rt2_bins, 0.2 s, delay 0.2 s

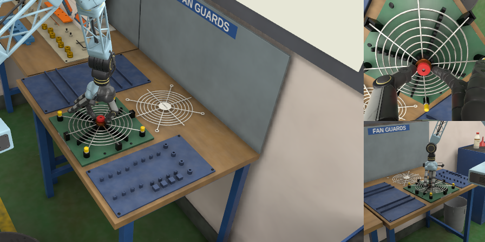R 593 39 64, -2 3 -100, -53 85 4, 38, tips 0 -31 176, 30 122 160, 0 30 178, -30 124 157. Camera -142 -1101 1164, 57 53 -63, 74 -67 11

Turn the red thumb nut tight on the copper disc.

0 129 128 128 128 128 93 207 128 126 128 128 128 128 128 126 128 128 128 128
